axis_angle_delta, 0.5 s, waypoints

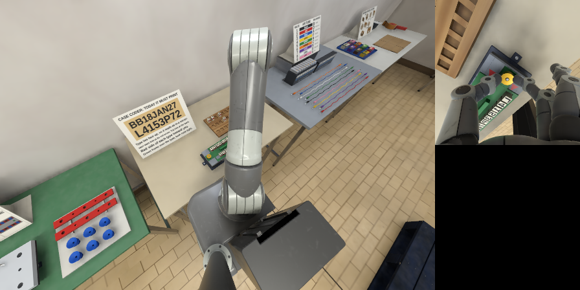R 424 -312 72, 0 0 -100, -76 -65 -1, 22, tips 0 -24 175, 30 95 176, 0 21 177, -30 99 175. Base. Camera 0 122 872, 46 -26 -85, -50 -87 0

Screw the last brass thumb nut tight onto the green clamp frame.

position: 0.0 0.3 0.0; rotation: 0.00 0.00 -1.00 61.8; gripper: 0.7; thumb: 0.0 1.6 -0.6; index: 0.0 -0.1 0.0; middle: 0.0 -2.7 -1.2; ring: 0.0 0.0 0.0
base: 0.0 0.0 0.0
